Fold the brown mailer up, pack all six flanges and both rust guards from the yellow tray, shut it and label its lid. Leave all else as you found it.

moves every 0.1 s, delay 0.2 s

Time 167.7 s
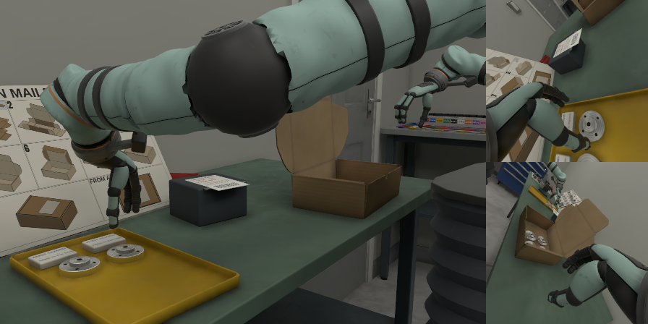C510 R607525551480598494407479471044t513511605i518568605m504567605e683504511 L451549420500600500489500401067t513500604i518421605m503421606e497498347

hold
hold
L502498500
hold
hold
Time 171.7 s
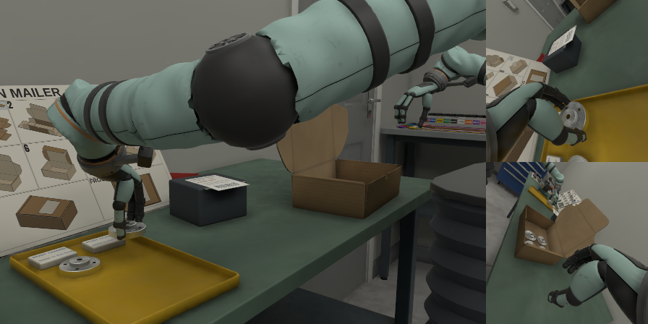C510 R607525551480598494407479471044t513511605i518568605m504567605e683504511 L453551420500600500489500401048t513491605i518430605m503430605e498500346

L554481514500497499500
L559485518501497499500
L557489522501497499500
L554492527501497499500
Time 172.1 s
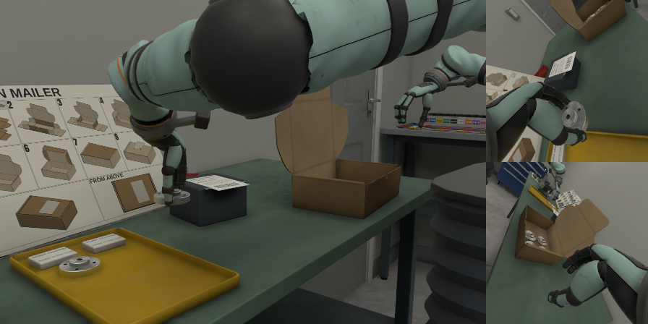C510 R607525551480598493407479471044t513511605i518568605m504567605e683504511 L476540426499600499494499400048t513491605i518431605m503430605e499492336

L551495533501497499500
L549497538500496499500e496522533
L548497540500496499500
L547497541501496499500
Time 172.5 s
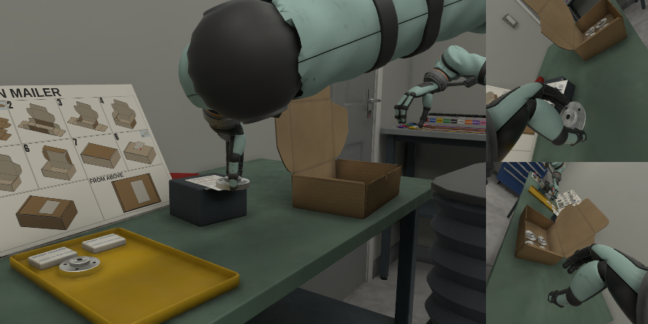C510 R607525551480598494407479471044t513511605i518568605m504567605e683504511 L496539438499600499498499400048t513491605i518431605m503430605e498494340

L547497541501496500500
L548497542501496500500
L546498543501496500500
L542499545500495500500e517518560
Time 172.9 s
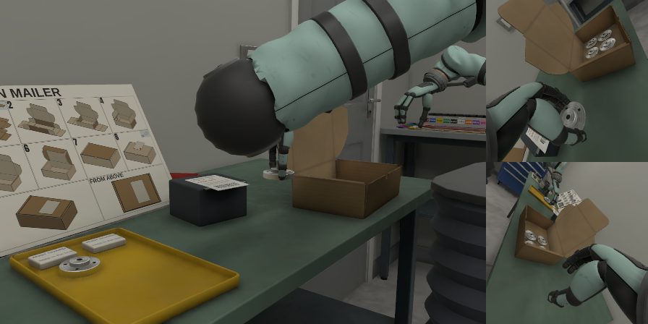C510 R607525551480598494407479471044t513511605i518568605m504567605e683503511 L516539457500600499505499400048t513491605i518431605m503430605e497505360

L536500548500495499500e521515560
L531502551501495500500e523508557
L526506550501494500500
L521510546501495500500
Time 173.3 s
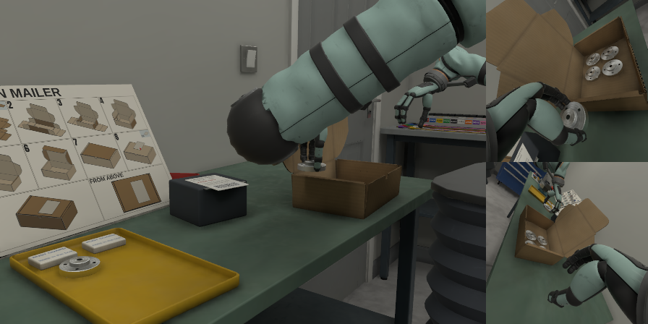C510 R607526551480598493407479471044t513511605i518568605m504567605e683503511 L533540478500600499512499401048t513491605i518431605m503430605e504512387

L515521532501496500500
L509530519
L504536507
L501535500
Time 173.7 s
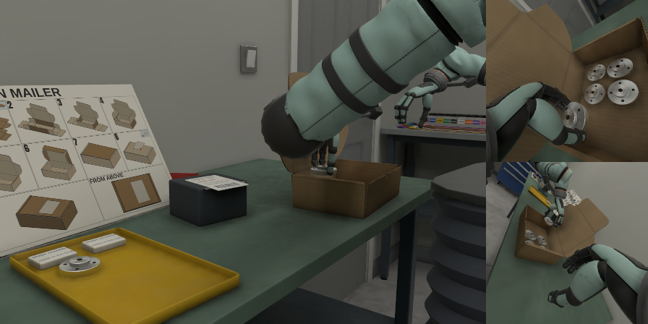C510 R607526552480598493407479471044t513511605i518568605m504567605e683503511 L542547497500600499519499402048t513491605i518431605m503430605e514513406

L499527498
L498518498
L498511498
L498505499
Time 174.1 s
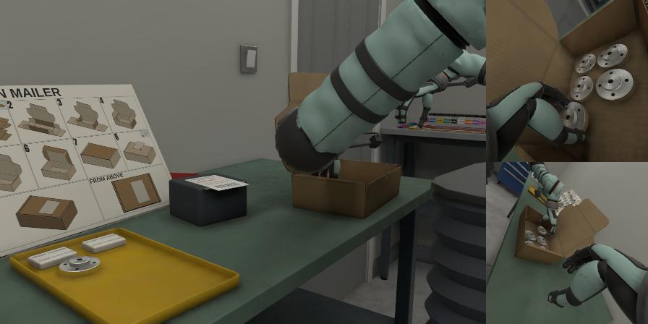C510 R607525551480598494407479471044t513511605i518568605m504567605e683503511 L542561498500600500519500402048t513491605i518431605m503430605e519518406

hold
hold
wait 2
L499499498
hold
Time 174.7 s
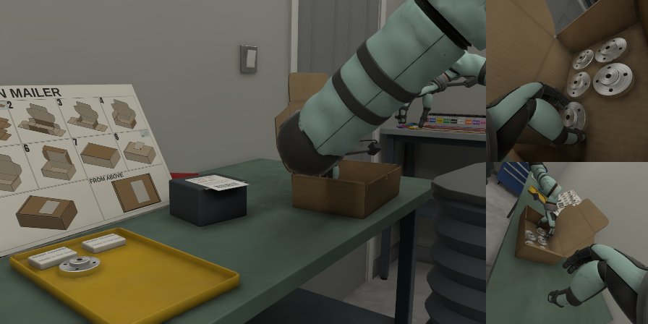C510 R607526551480598493407479471044t513511605i518568605m504567605e683504511 L542563498500600500519500402048t513491605i518431605m503430605e520519405

hold
L499499498t502473494i499517497m500509498
Lt501491500i500506500m500503500
Lt500501500i500499500m500499500
Lt500501500i500499500m500499500
L500499498500499500500t500501500i500498500m500498500
Lt500502500i500498500m500498500
Lt500506499i500495500m500495500
L500499499t500510500i499490500m500488500
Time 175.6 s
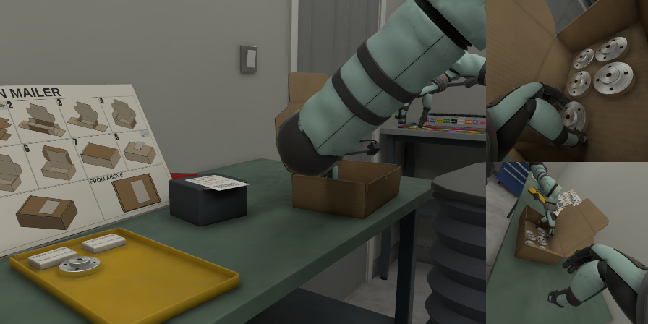C510 R607526551480598493407479471044t513511605i518568605m504567605e683504511 L542563498500600500520500402053t513493605i518428605m503428605e520519405

Lt500507500i499492500m501487500
Lt500503500i500497500m501488500
L500498499i500502500
L500495499i500502500m500494499
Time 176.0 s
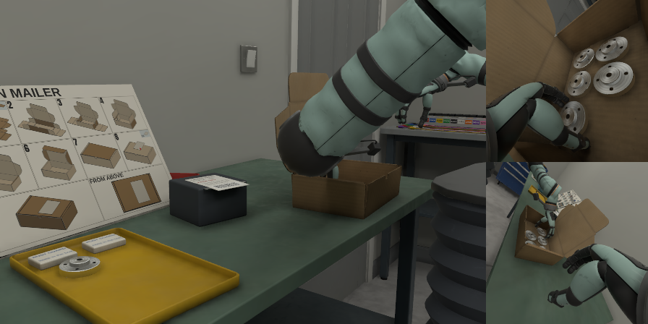C510 R607525551480598493407479471044t513511605i518568605m504567605e683504511 L542563498500600500520500402069t513501605i518419605m503419605e520519405

L499488499
L498472499m499497499
L497458497m499499499
L493455487m498500499e483486497
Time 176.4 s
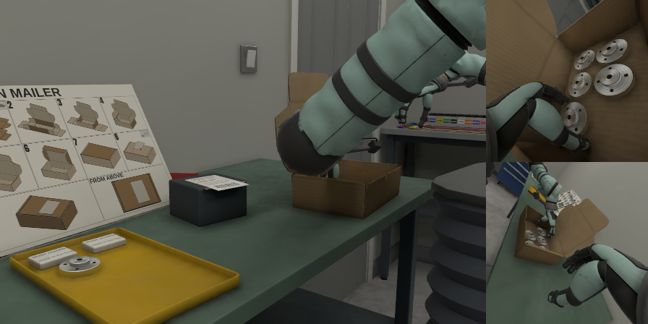C510 R607526552480598493407479471044t513511605i518568605m504567605e683504511 L542560498500600500520500402071t513501604i518421605m505414605e519518406

L488460474m499502500e478488486
L480472458500499500500m500505501e475494469
L473482446500498500500m500507501
L468489440499498500500
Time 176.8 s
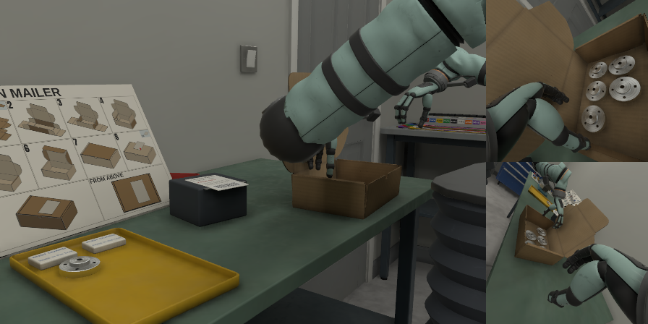C510 R607526552480598493407479471044t513511605i518568605m504567605e683504511 L539544493500600500520500402071t513501604i518421605m503414604e513514403

L464493440499498499500
L457495445
L451497450499499500500
L448500452
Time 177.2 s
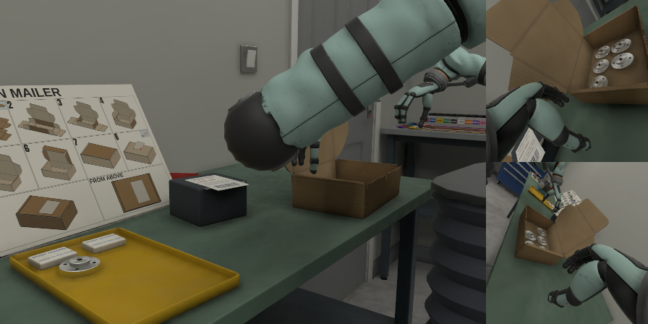C510 R607525551480598493407479471044t513511605i518568605m504567605e683504511 L523539465500600501523501403067t513501604i518421605m503420605e500510371

L448501453499499500500
L448500453499498500500e501475448
L448499454e504475454
L448500455500499500500
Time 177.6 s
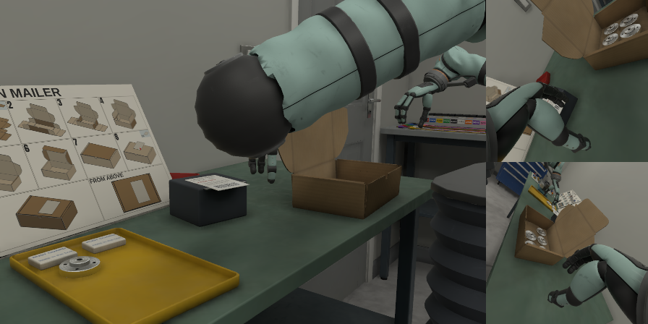C510 R607525551480598493407479471044t513511605i518568605m504567605e683504511 L503539447500600500524500403067t513501604i518421605m503420605e498502351

L448500455500498500500
L448499454
L448500455499499501500
L447505462499499501500e504496492
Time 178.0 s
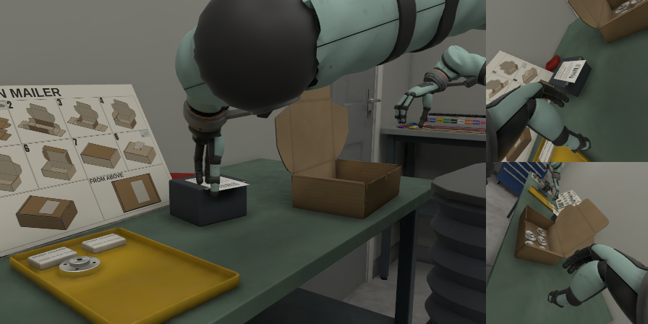C510 R607525551480598493407479471044t513511605i518568605m504567605e683504511 L480539427501600501526500403067t513501604i518421605m503420605e500491333

L445510471e500511505
L442516480500499501500
L444519489
L459515495
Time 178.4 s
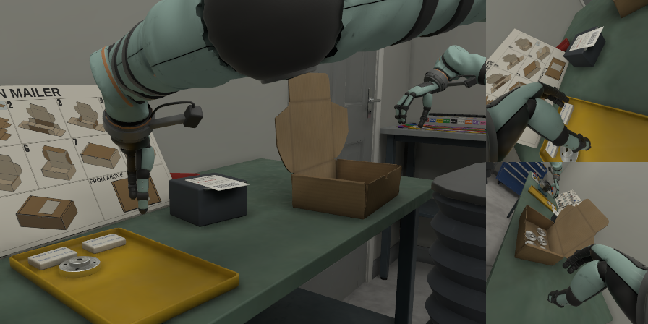C510 R607525551480598494407479471044t513511605i518568605m504567605e683504511 L453542409501600500528500404067t513501604i518421605m503420605e501490331

L476510499
L490504500
L499500500499500501500
hold
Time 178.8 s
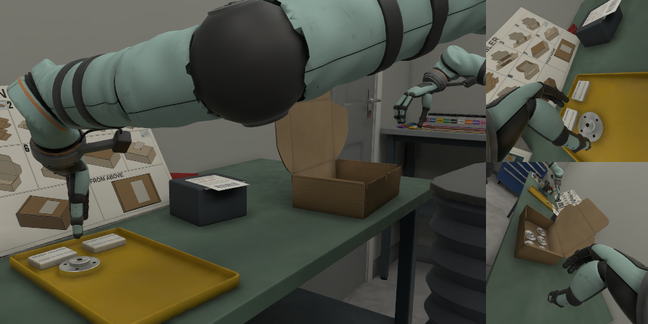C510 R606525551480598494407479471044t513511605i518568605m504567605e683504511 L437548407501600501528501404067t513501604i518421605m503420605e499495339

hold
hold
hold
L502499501
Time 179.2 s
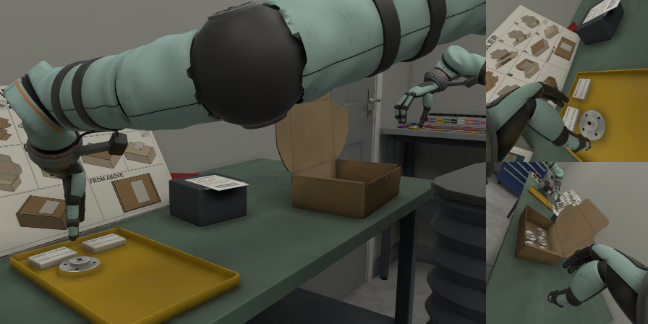C510 R607525551480598494407479471044t513511605i518568605m504567605e683504511 L437548407500600500528500404067t513501604i518421605m503420605e498495340

hold
L502498500
hold
hold
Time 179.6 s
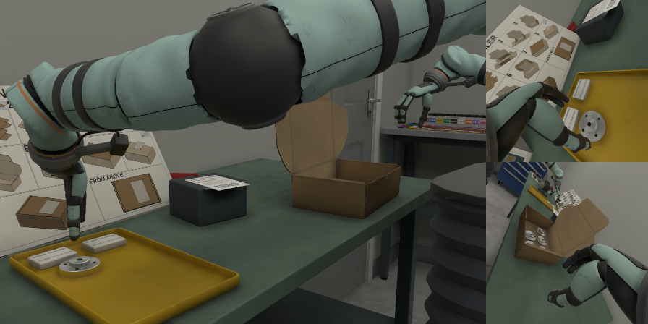C510 R607525551480598494407479471044t513511605i518568605m504567605e683504511 L437549407500600500528500404067t513501604i518421605m503420605e498495340

L500504499500508500500
L500510499500516500500
L501516500500524500500
L501521500500529500500
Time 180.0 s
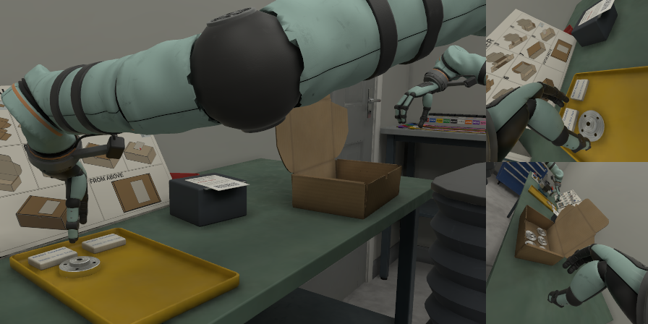C510 R607525551480598494407479471044t513511605i518568605m504567605e683504511 L437550407500600500520500402067t513501604i518421605m503420605e498496341

L502521500500522500500
L502519501500510500500
L502514500499503500500
L501509499499501501500
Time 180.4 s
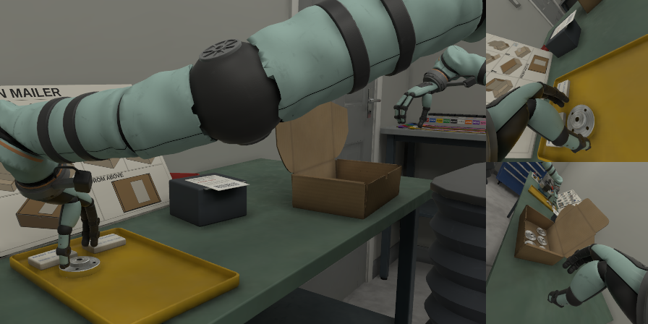C510 R607525551480598493407479471044t513511605i518568605m504567605e683504511 L437561408501600501486501401067t513501604i518421605m503420605e496502357

hold
L501500499
hold
hold
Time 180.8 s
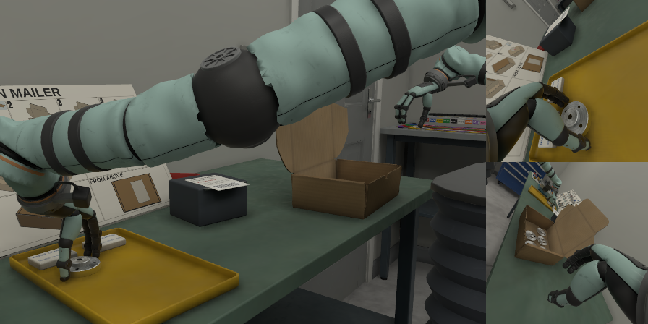C510 R607525551480598494407479471044t513511605i518568605m504567605e683504511 L437563408500600500485500401067t513501604i518421605m503420605e496502358

Lt500494500i500505500m501506500
Lt500488500i500511500m501511500
Lt500488500i500512500m500512500
Lt500501500i500511500m500512500
Li500499500m500509500
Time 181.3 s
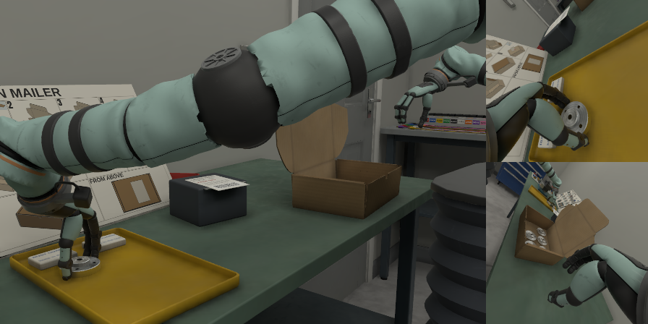C510 R607525551480598493407479471044t513511605i518568605m504567605e683504511 L438563408500600500485500401055t513494605i517428605m504427605e496502358

Lt500486499i500506499m500502499
Lt502469495i500512498m500502499
Lt503459490i500520496m500506498
Lt502464491m500510498
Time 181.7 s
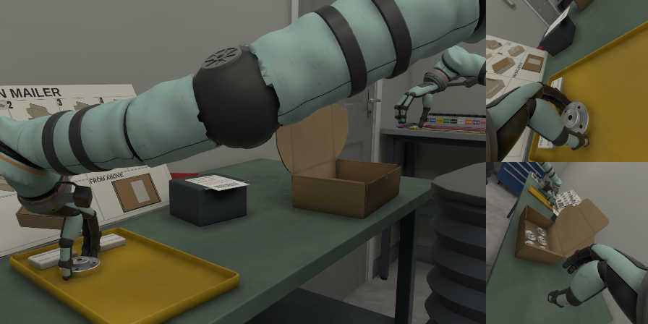C510 R607525551480598493407479471044t513511605i518568605m504567605e683504511 L438563408500600500485500401050t513493604i518431605m503431605e496502358

Lt502464491i499524496m500514498
hold
hold
hold
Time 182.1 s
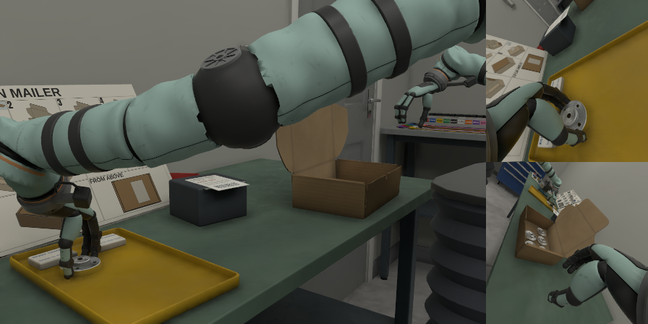C510 R607525551480598494407479471044t513511605i518568605m504567605e683504511 L438563408500600500485500401048t512491605i518431605m503431605e496502358

L500498499
L500494499
L501486498
L503477498
L509465498
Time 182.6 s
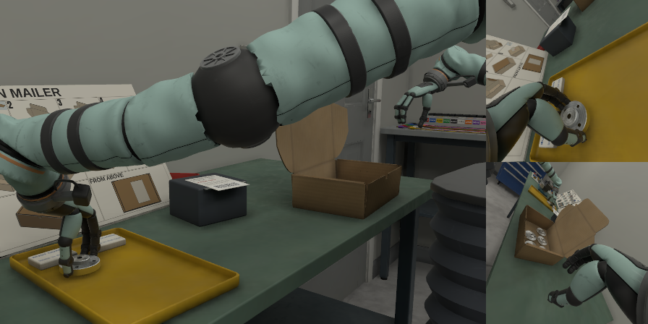C510 R607525551480598493407479471044t513511605i518568605m504567605e683504511 L437562408500600500485500401048t512491605i518431605m502431605e496502358

L516458499
L527463502501498499500
L539472507
L549481512500498499500
